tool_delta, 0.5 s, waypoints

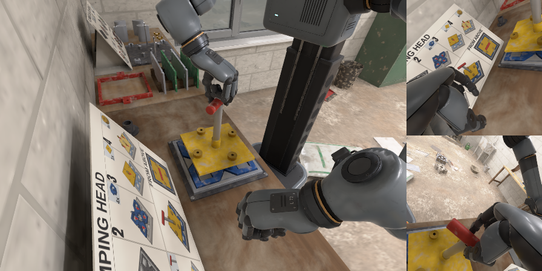R 49 315 495, 0 100 0, 92 0 -40, 12, tips 17 26 124, 25 64 125, 6 44 75, -13 40 66. L 116 410 202, 0 100 0, 97 0 -24, 24, tips 17 -19 124, 26 -74 125, 6 -44 75, -13 -41 66. Camera 1324, 2 66 75, 100 -2 0

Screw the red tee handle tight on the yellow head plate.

R500500500500500516488t502527491i497469487m500500494r500500495 L500500500500500500501t500500500i500500500m500500500r500500499
